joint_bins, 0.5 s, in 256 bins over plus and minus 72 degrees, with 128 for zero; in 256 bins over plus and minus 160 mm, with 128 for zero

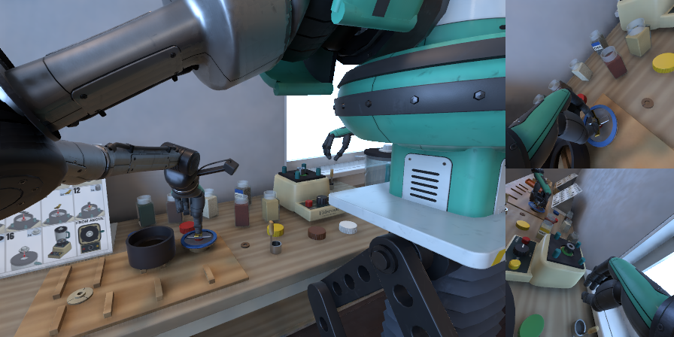R joints -61 139 14 78 -148 -45 -119, 539 -270 150, 12 24 -96, 42 87 26, 10, tips 15 35 124, 21 59 125, 4 60 125, -12 60 122, -27 62 109. L joints -23 66 -4 126 37 -46 27, 371 288 57, -1 1 -100, -97 25 1, 2, tips 16 -35 124, 16 -60 124, 7 -45 62, -10 -43 56, -22 -42 51. Torso joints 336. Base. Camera -214 372 343, 90 -36 -24, -38 -92 -3

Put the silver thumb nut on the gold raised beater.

128 128 128 128 128 128 128 26 128 128 128 128 128 128 128 128 128 128 128 128 128 128 128 145 147 110 115 186 147 61 0 128 127 128 128 127 128 128 128 128 128 128 128 128 128 128 128 128 128 128
